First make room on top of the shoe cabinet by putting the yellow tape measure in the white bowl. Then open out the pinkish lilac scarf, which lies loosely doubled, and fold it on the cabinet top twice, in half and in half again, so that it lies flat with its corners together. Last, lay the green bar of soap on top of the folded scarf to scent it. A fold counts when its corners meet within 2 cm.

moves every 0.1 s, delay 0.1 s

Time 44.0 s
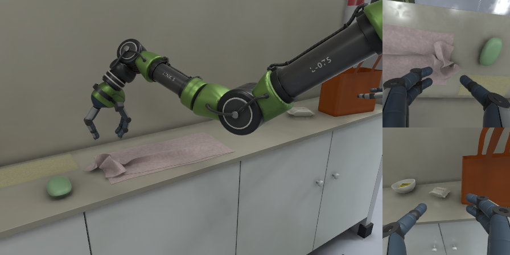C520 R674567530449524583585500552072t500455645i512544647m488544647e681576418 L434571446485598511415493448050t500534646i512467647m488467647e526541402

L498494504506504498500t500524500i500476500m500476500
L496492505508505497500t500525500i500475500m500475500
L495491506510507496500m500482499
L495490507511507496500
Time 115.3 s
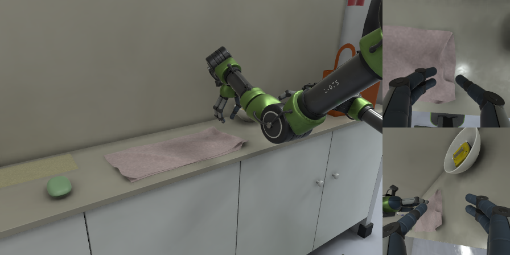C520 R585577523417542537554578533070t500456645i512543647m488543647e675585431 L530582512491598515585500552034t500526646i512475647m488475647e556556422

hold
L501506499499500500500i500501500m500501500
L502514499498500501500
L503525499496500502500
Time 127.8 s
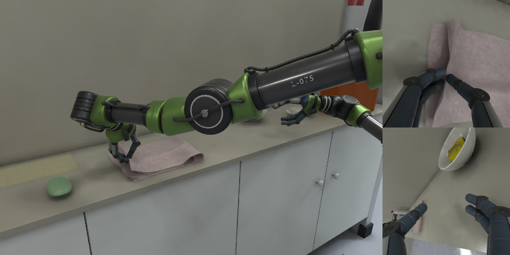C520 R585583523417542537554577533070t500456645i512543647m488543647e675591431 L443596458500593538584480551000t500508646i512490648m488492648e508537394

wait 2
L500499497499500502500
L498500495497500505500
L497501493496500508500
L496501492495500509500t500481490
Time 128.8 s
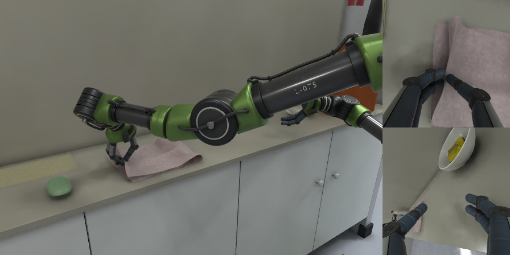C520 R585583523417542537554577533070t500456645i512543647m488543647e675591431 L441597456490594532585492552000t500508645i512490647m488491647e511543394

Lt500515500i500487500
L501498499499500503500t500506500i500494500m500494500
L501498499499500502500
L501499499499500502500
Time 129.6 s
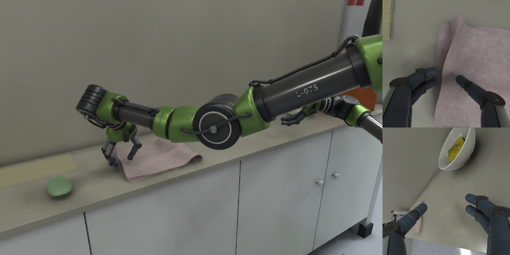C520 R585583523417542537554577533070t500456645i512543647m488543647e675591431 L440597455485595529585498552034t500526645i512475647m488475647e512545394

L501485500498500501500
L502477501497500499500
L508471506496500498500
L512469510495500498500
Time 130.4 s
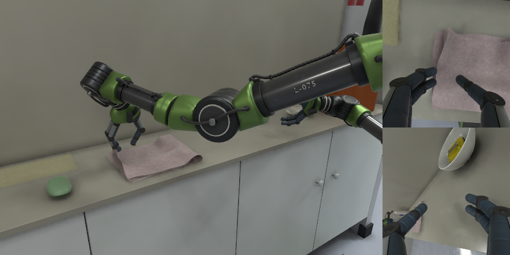C520 R585583523417542537554577533070t500456645i512543647m488543647e675591431 L444584458487597522585500552034t500526645i512475647m488475647e513543398

hold
L502499500
hold
hold
hold
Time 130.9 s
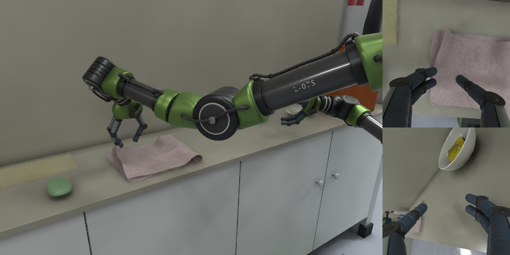C520 R585583523417542537554577533070t500456645i512543647m488543647e675591431 L445583459487597521585500552034t500526645i512475647m488475647e513542399

L502505500499500501500
L501513500498500502500
L502524500497500503500
L501531500496500504500
L502531499
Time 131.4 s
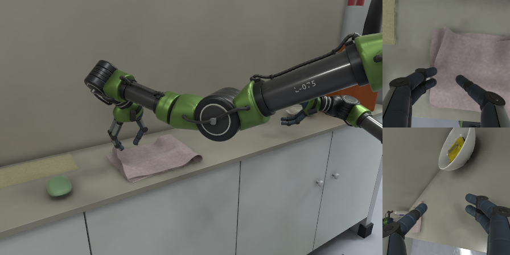C520 R585583523417542537554577533070t500456645i512543647m488543647e675591431 L445586459486597519585502552034t500526645i512475647m488475647e513543399

L501526499498500503500
L501521499
L502517499
L502513499
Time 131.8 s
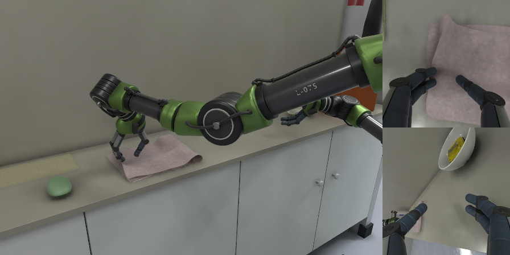C520 R585583523417542537554577533070t500456645i512543647m488543647e675591431 L445596459483597516585506552034t500526645i512475647m488475647e515546399

L502509499
L501504500
hold
hold
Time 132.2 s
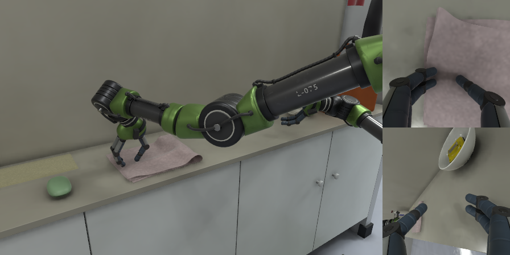C520 R585583523417542537554577533070t500456645i512543647m488543647e675591431 L445600459482597516585507552034t500526645i512475647m488475646e516546399

hold
Lt500496500i500504500m500503500
L501501499499500500500i500505500m500504500
L501501499499500501500t500496500i500505500
L502501500t500496500i500505500m500504500
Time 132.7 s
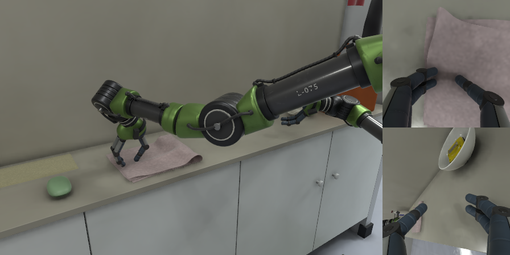C520 R585583523417542537554577533070t500456645i512543647m488543647e675591431 L445600459482597516585507552030t500524645i512477647m488476646e515546399

L502501500499500501500t500496500i500505500m500504500
L502501500499500501500t500496500i500505500
L502501500499500502500t500495500i500505500m500504500
Li500505500m500504500
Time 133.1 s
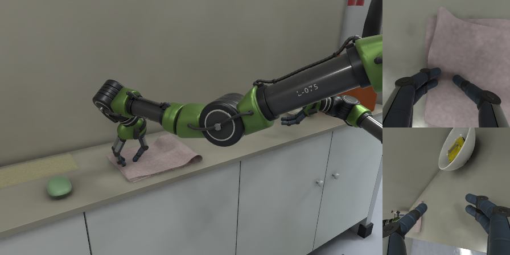C520 R585583523417542537554577533070t500456645i512543647m488543647e675591431 L445600459481597515585509551022t500520645i512483647m488478646e516546400

L502501500499500502500t500495500i500505500m500504500
Lt500495500i500505500m500504500
Lt500495500i500505500m500505500
Lt500495500i500505500
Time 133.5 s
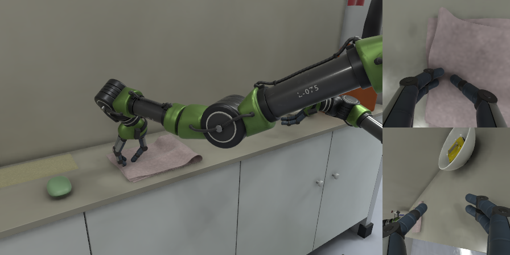C520 R585583523417542537554577533070t500456645i512543647m488543647e675591431 L444600459479597513585512551013t500515645i512488647m488480646e517548400

Lt500495500i500506500m500505500
Lt500495500i500506500m500506500
Lt500494500i500506500
L502501499t500494499i500506499m500501499
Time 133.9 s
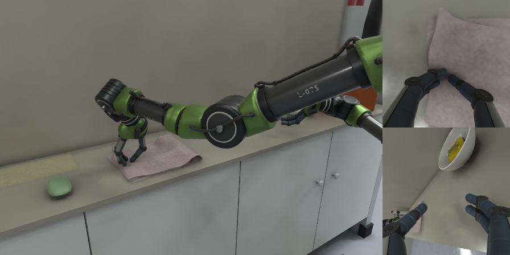C520 R585583523417542537554577533070t500456645i512543647m488543647e675591431 L445600459478597513585512551006t500511646i512494647m488482647e517548400

Lt500497499i500502500m500504499
Lt500491496i500506497m500509497
Lt500485493i500509495m500514496
Lt500482490i500512493m500517494
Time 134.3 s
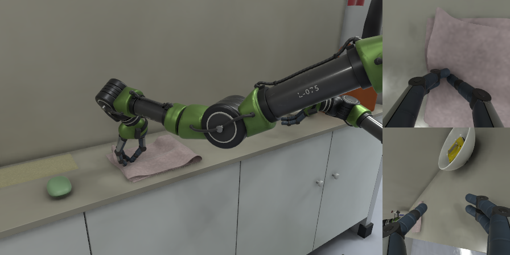C520 R585583523417542537554578533070t500456645i512543647m488543647e675591431 L445600459478597513585512551002t500509646i512498647m488482647e517548400

Lt500484491i500511494m500514495
hold
Lt500488494i500510495
Lm500504499
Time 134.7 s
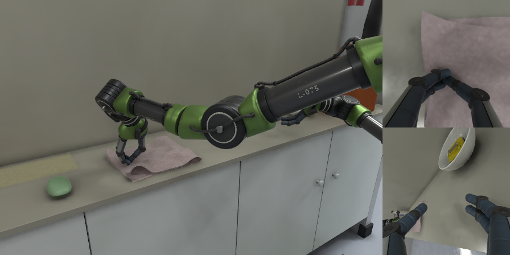C520 R585583523417542537554577533070t500456645i512543647m488543647e675591431 L445600459479597513585512551000t500503643i512500646m488494643e517548400

hold
hold
L501497500i500511495
L501494500m500504498
L501488500
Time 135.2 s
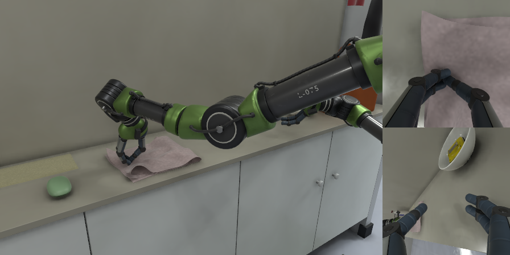C520 R585583523417542537554577533070t500456645i512543647m488543647e675591431 L445600459479597513585512551000t500503643i512500646m488494644e517548400

L501482499t500489494
L502478499
L502476499
L502478500
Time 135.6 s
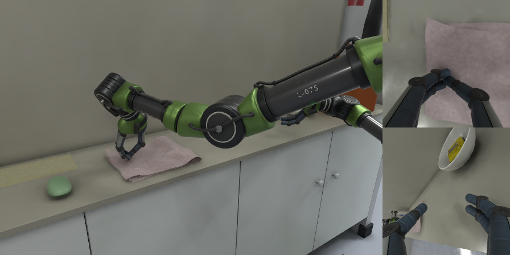C520 R585583523417542537554577533070t500456645i512543647m488543647e675591431 L445595459479597513585512551000t500503643i512499646m488494643e517548400

L501483500
L501489500
hold
hold
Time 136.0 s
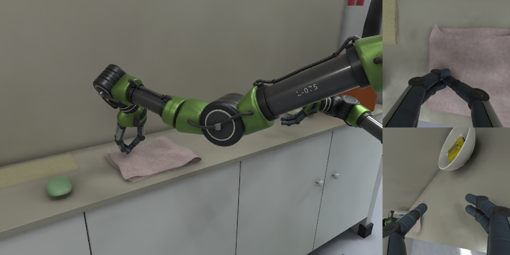C520 R585583523417542537554577533070t500456645i512543647m488543647e675591431 L445590459479597513585512551000t500503643i512499646m488495643e516547400

hold
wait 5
L503494501502500498500
L505490502504500495500
L510482505507500490500
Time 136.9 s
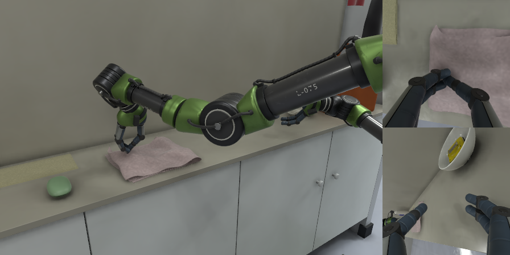C520 R585583523417542537554577533070t500456645i512543647m488543647e675591431 L445589459479597513585512551000t500503643i512499646m488495643e516546400

L514476507510500487500
L520471510512500488500
L525468513512499491500
L531467517511499496500t500494497i500505497m500499500
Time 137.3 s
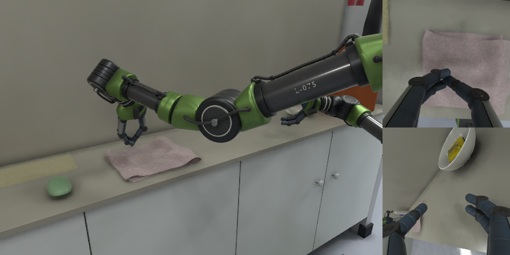C520 R585583523417542537554577533070t500456645i512543647m488543647e675591431 L449583462491597523585496552000t500503643i512499646m488495643e514544399

L536468520509499500500t500501500i500499499m500495502
L539472521507500502500t500502501i500498500m500494502
L538478521m500496502
L532485518
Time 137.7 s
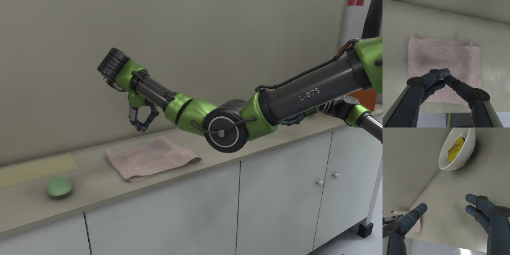C520 R585583523417542537554577533070t500456645i512543647m488543647e675591431 L459572468493594533585488552000t500504644i512497646m488491645e519551399

L524489514501500500500
L515494508
hold
hold
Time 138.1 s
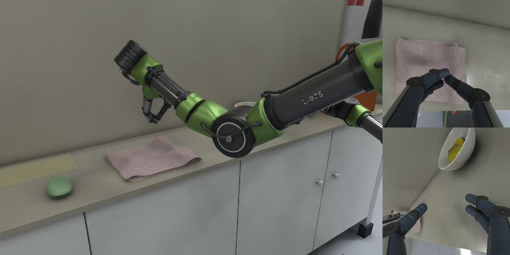C520 R585584523417542537554577533070t500456645i512543647m488543647e675591431 L468568473492593535585488552000t500505644i512497646m488489646e523554402

hold
hold
L498501498t500503500i500497500m500497500
L495504496t500517502i500483502m500487501
L490508493499500501500t500527502i500474502m500476501
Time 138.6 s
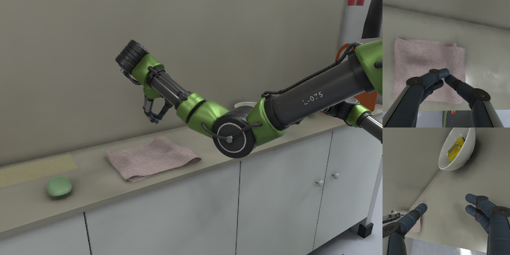C520 R585583523417542537554577533070t500456645i512543647m488543647e675591431 L468569473492593535585488551000t500506644i512496646m488488646e523555402

L486512490498500502500t500533501i500471501m500475501
L483514488497500502500i500475499m500482500
L482516487497500502500t500513499
L481516487497500502500t500504499
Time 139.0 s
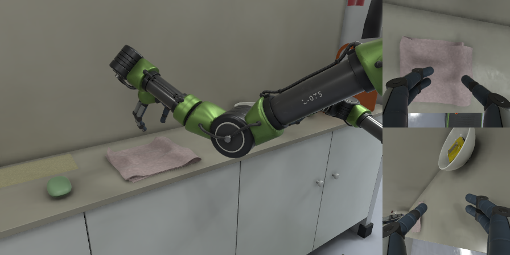C520 R585583523417542537554577533070t500456645i512543647m488543647e675591431 L463573470491594533585490552057t500539646i512466647m488463647e522554401

L481517487497500502500
L481516487496500502500i500499500
L481517487
L481516487497500502500
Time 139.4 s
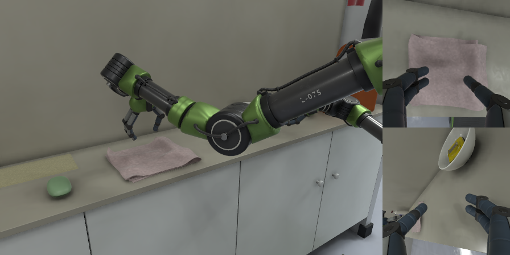C520 R585583523417542537554577533070t500456645i512543647m488543647e675591431 L456579466489595529585494552063t500541645i512460647m488461647e520552399

L481516487497500502500
L481516487496500502500
L481516487496500502500
L481516487497500502500
